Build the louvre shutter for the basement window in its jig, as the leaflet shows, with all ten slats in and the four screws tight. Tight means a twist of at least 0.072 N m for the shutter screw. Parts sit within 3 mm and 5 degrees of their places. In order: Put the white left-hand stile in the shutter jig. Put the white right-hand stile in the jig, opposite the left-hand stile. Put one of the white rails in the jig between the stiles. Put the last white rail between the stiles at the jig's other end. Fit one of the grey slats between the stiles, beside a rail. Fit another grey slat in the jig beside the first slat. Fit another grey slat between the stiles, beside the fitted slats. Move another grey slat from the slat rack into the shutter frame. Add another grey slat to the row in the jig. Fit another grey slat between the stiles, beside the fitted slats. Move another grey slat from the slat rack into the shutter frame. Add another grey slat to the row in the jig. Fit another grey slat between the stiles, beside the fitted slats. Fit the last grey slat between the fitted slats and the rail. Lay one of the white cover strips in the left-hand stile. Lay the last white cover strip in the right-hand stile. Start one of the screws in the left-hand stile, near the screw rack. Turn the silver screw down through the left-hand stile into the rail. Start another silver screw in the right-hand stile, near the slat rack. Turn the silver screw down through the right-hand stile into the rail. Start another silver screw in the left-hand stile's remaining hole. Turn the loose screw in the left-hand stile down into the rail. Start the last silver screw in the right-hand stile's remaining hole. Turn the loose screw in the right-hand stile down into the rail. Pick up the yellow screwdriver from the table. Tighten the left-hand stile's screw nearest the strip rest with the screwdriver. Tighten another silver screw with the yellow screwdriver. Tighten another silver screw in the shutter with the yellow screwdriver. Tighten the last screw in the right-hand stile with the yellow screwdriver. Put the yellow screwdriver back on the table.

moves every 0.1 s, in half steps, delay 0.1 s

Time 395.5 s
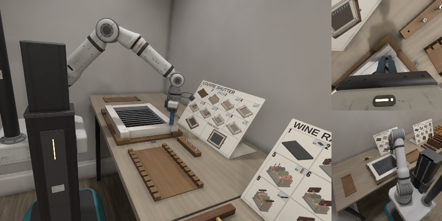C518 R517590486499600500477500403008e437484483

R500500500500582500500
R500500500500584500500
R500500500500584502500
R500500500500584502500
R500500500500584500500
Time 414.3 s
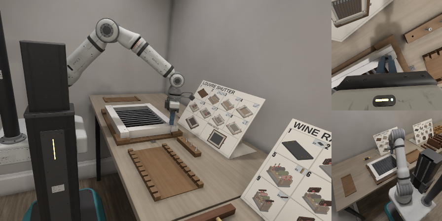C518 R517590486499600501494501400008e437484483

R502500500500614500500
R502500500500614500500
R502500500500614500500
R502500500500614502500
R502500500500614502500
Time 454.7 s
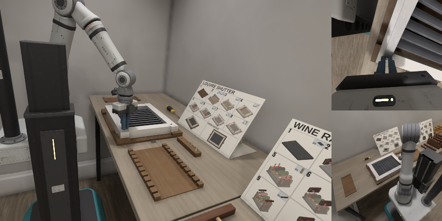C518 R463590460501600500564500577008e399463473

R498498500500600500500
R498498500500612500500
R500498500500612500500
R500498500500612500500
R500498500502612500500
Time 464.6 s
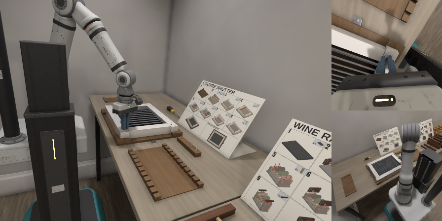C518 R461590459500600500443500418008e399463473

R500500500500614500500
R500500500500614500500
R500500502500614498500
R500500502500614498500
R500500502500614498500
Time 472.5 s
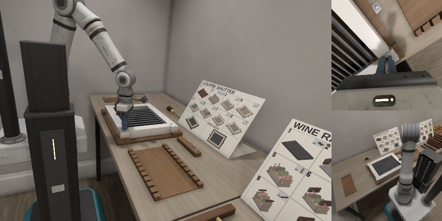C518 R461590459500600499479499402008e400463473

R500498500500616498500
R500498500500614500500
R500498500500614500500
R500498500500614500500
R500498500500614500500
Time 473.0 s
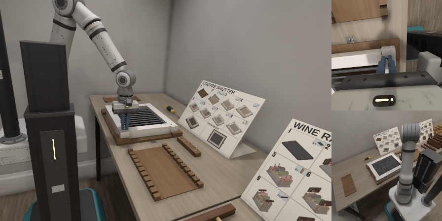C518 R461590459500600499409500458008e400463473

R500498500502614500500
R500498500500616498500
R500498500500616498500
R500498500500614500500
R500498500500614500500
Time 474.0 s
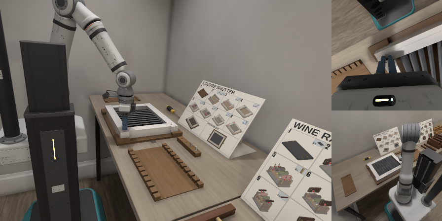C518 R462590460500600500488500599008e400463473

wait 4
R500496500
hold
hold
hold
R500498500500500500514
R500498500500500500507
hold
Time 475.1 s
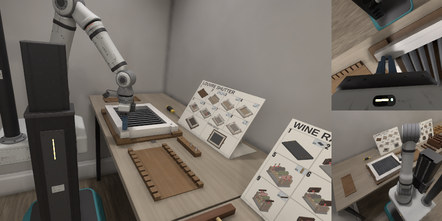C518 R462590460500600500494500600008e400463473

hold
hold
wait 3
R500500500500488500500
R500500500500466500500
R500500500500438500500
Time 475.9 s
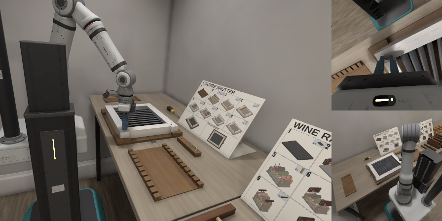C518 R462590460500600500493500600015e399463473

R500500500500410500500
R500500500500392500500
R498500500500386500500
R498500500500386500500
R500498500500386500500
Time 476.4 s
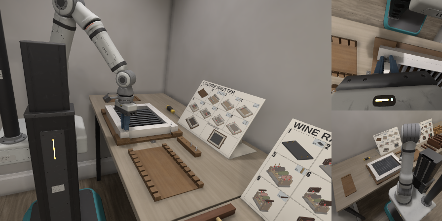C518 R461590460500600500423500564015e399463473

R500498500500386500500
R500500500500386500500
R500500500498386500500
R500500500498384500500
R500500500500384500500
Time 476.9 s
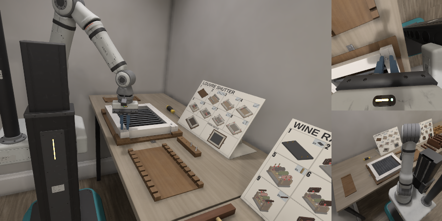C518 R461590459500600500405500468015e399463473

R500500500500386500500
R500500500500386500500
R500500500498386500500
R500500500498386500500
R500500500500386502500
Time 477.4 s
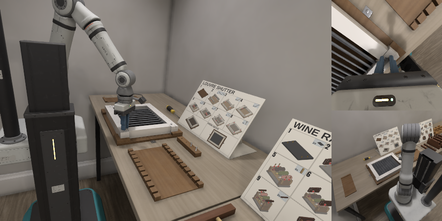C518 R461590459501600500479500402015e399463473

R500500500500386502500
R500500500500386500500
R500498500500386500500
R500498500498386500500
R500500500498384500500
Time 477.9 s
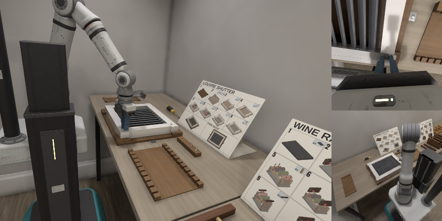C518 R462590459500600500572500431015e399463473

R498500502500384500500
R500500500500386500500
R500500500500386500500
R500500500500386500500
R500500500500386500500
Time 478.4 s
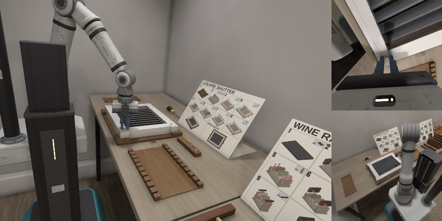C518 R463590459500600500597500526015e399463473

R500500500500398500500
R500500500500420500500
R500498500500448500500
R500498500500476500500
hold
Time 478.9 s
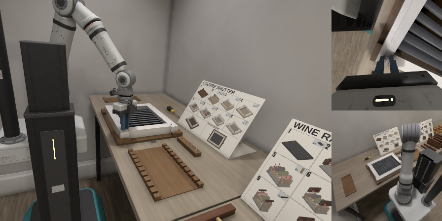C518 R462590460500600500552500585015e399463473

hold
R500500500500502500485
hold
hold
hold
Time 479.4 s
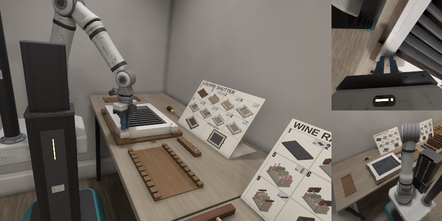C518 R462590460500600500547500588010e399463473

R498500500
hold
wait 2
R498500500500522500500
R498500500500548500500
R498500500500578500500
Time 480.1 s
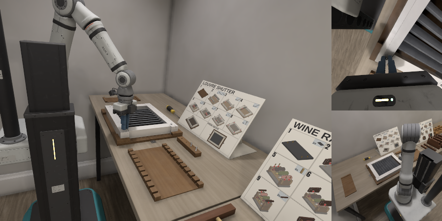C518 R462590460500600500552500585008e399463473

R500500500500600500500
R500500500500612500500
R500500500500614500500
R500500500500614500500
R500500500502614500500
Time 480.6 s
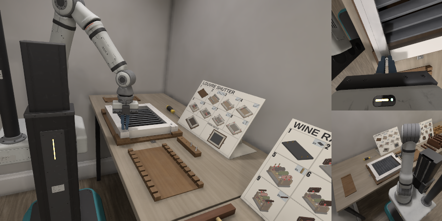C518 R463590459500600500599500516008e399463473

R500500500502614500500
R500500500500616500500
R500500500500616500500
R500500500500614500500
R500500500500614500500
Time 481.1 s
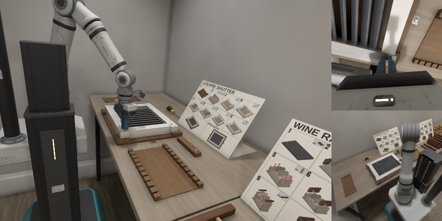C518 R462590459500600500572500431008e399463473

R500500500500614500500
R500500500500614500500
R500500500500614500500
R500498500500614498500
R500498500500614498500
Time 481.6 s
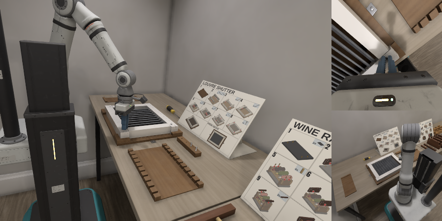C518 R461590459500600500469500405008e400463473

R500498500500614500500
R500498500502614500500
R500498500500614500500
R500498500500614498500
R500500500500614500500
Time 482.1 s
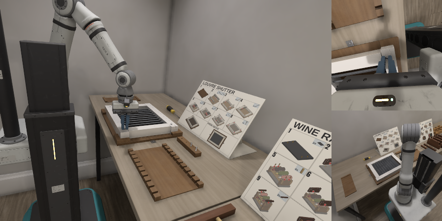C518 R461590460500600500403500476008e399463473

R500498498500616498500
R500498498500616500500
R500498500500614500500
R500498500500614500500
R500498500500610498500
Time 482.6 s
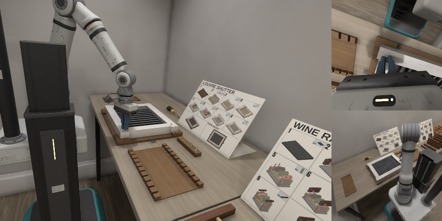C518 R462590460500600500430500571007e400463473

R500498500500592498500
R498498500500568500500
R498498500500536500500
R498498500500512500500
hold
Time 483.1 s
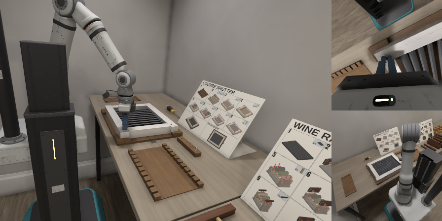C518 R462590460500600500493500600007e399463473

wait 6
R498498500500500500514
R498498500500500500507
hold
R500500500
hold
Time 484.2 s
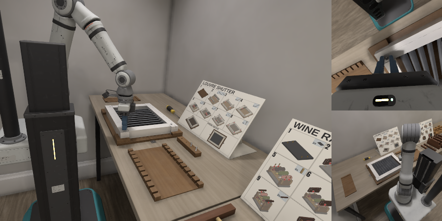C518 R462590460501600500493500600014e399463473

R500502500
R500502500500490500500
R500502500500468500500
R500500500500440500500
R500500500500412500500
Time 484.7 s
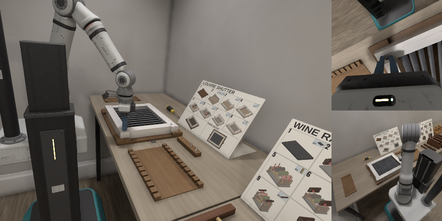C518 R462590460500600500484500599014e399463473

R500498500500394500500
R500498500498388500500
R500500500498386500500
R500500500500386502500
R500500500500386502500
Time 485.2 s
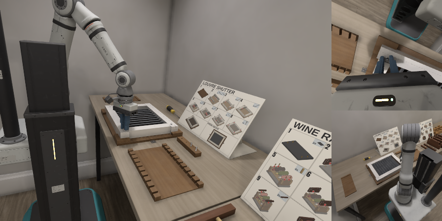C518 R461590460501600499418501557014e399463473

R500500500500386500500
R500500502500386500500
R500500500500386500500
R500500500500386500500
R500500500498386500500
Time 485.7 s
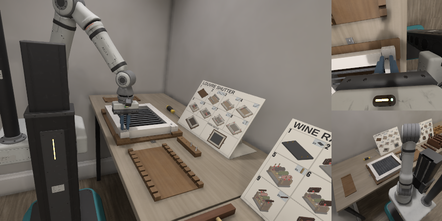C518 R461590459500600500413500451014e400463473

R500498500498384500500
R500498500500384500500
R500498500500386500500
R500500500500386500500
R500500500498386500500
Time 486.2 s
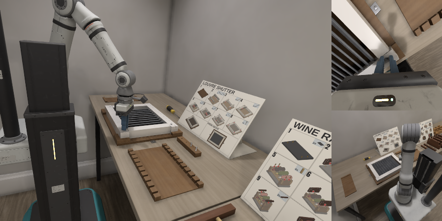C518 R462590459501600500497500400014e399463473

R500500500498386500500
R500500502498386500500
R498500502500386502500
R498500500500386502500
R500500500500386500500
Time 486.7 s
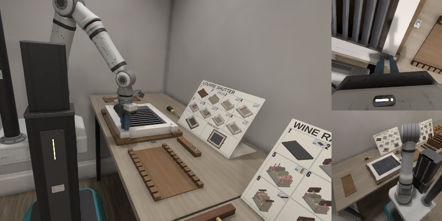C518 R462590459500600500584500446014e400463473

R500500500500386500500
R500500500500386500500
R500500500500386500500
R500500500500386500500
R500500500500396500500
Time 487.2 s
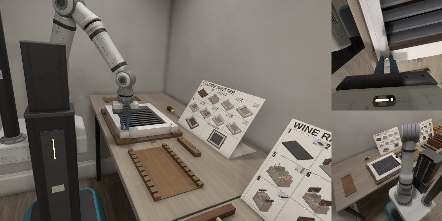C518 R463590459500600500590500543014e400463473

R500498500500416500500
R500498500500444500500
R500500500500474498500
hold
R500500500500500500500
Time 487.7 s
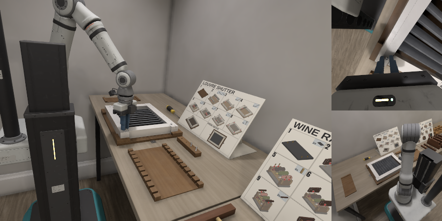C518 R462590460500600500547500588014e400463473

R500498500500500500486
hold
hold
hold
hold
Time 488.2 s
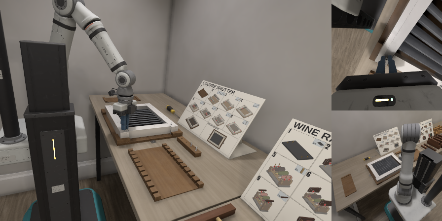C518 R462590460501600500547500589008e399463473

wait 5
R500502500
hold
hold
R500502500500524500500
R500502500500550500500
R500502500500580500500
R500502500500600500500
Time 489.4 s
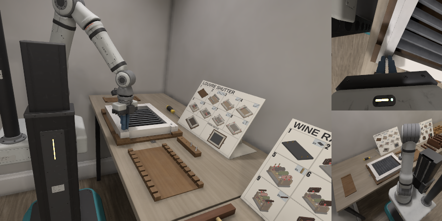C518 R462590460501600500566500575008e399463473

R500502500500612500500
R500502500500616500500
R500502500500616500500
R500502500502616500500
R500502500502616500500
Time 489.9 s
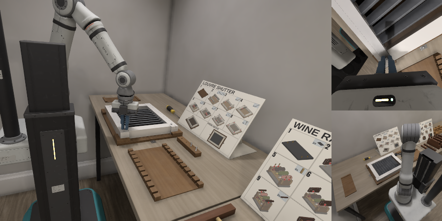C518 R462590459500600500600500496008e399463473

R500502500500616500500
R500502500500614500500
R500502500500614500500
R500502500500616500500
R500502500500616500500
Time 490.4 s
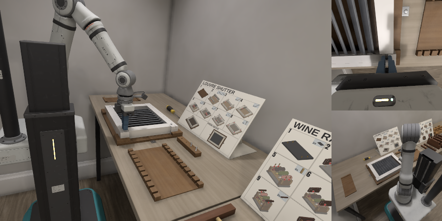C518 R462590459501600500540499408008e400463473

R500502500502616500500
R500502500502616500500
R500502500500616500500
R498502500500616500500
R500502500500616500500
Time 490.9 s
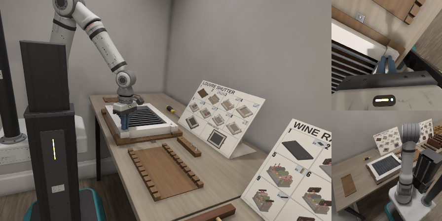C518 R461590459500600499442500419008e400463473

R500502500500616500500
R500502500500614500500
R500502500500614498500
R500502500500616498500
R500502500500616498500
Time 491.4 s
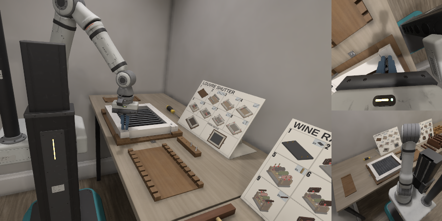C518 R461590460500600499400500507008e400463473

R500502500502616500500
R500502500502616500500
R500502500500616500500
R500502500500612500500
R500502500500592500500
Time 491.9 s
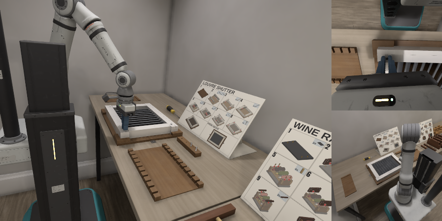C518 R462590460500600500454500589008e400463473

R500502500500568500500
R500502500500538500500
hold
hold
hold
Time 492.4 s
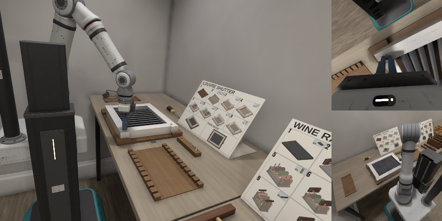C518 R462590460500600500494500600008e400463473

R500500500500500500514
R500500500500500500507
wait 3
R500502500
R500502500500488500500
R500500500500466500500
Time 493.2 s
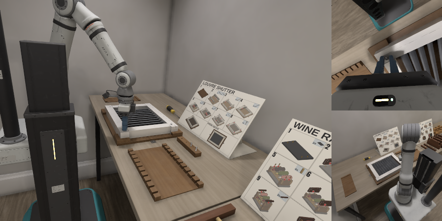C518 R462590460500600500494500600015e400463473

R500498500500438500500
R500498500500410500500
R500500500500392500500
R500500502500386500500
R500500500498386500500
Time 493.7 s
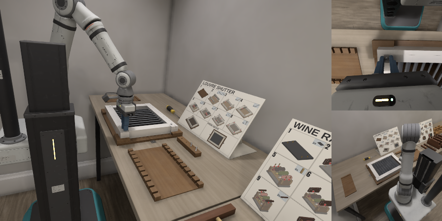C518 R462590460500600500437500578015e400463473

R500500500498386500500
R498500500500386500500
R498500500500386500500
R500500500500386500500
R500500502500386500500
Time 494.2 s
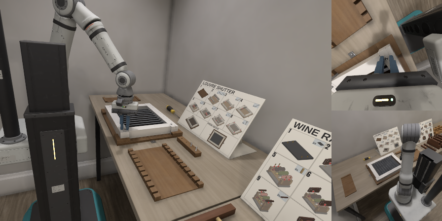C518 R461590459501600499401500487015e400463473

R500500500500386502500
R500500500500386500500
R500500500500386500500
R500500500498386500500
R500500500498386500500
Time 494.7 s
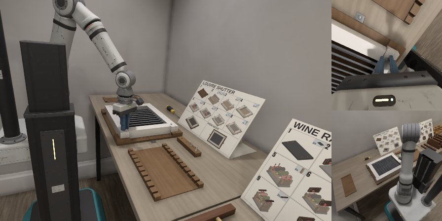C518 R461590459501600500459500409015e400463473

R500500500500386500500
R500500500500386500500
R500500500498386500500
R500500500498386500500
R500498500500386500500
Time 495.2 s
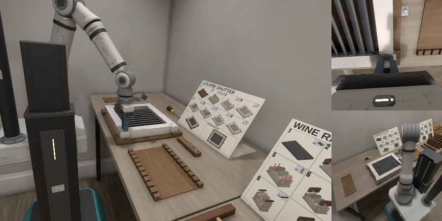C518 R462590459501600500556499417015e400463473

R500498500500386500500
R500500500500386500500
R500500500498386500500
R500500500498386500500
R500500500500384500500
